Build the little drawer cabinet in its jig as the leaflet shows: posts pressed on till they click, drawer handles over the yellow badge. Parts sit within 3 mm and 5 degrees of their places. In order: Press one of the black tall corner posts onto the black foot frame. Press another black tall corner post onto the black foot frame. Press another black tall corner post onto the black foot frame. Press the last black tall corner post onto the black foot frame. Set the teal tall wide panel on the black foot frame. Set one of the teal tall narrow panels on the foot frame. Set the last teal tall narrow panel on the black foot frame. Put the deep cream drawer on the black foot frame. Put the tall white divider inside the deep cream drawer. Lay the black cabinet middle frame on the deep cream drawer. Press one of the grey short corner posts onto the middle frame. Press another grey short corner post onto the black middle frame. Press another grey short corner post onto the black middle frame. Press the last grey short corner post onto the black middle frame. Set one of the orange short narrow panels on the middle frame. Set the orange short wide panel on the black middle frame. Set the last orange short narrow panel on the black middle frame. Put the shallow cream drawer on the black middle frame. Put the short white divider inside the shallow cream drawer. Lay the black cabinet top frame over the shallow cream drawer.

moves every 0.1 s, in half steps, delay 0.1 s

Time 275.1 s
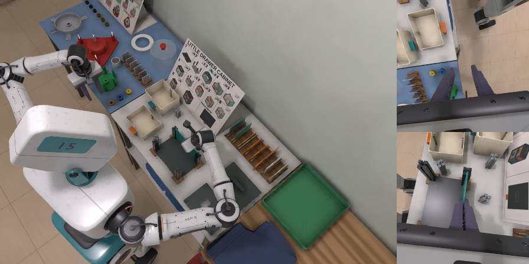C564 R501831397471589535576500565003e538764300 L397794433500600500424500435044e327751423

R500512500
R500508500
R500504500
R500504500
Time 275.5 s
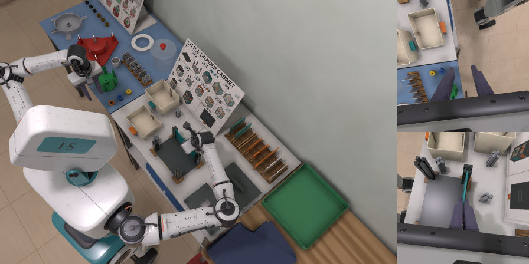C564 R501833397471589535576500565003e538764301 L397794433500600500424500435044e327751423

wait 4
R502502500500500500519
hold
hold
hold
R500500500
R498496500
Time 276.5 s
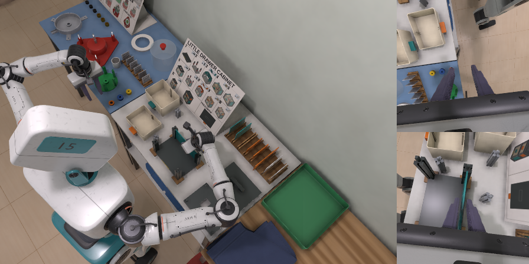C564 R501833397471589535576500565022e538764301 L397795433500600500424500435044e327751423

R498482500
R500466500
R506446501500504500500
R515434507500510500500
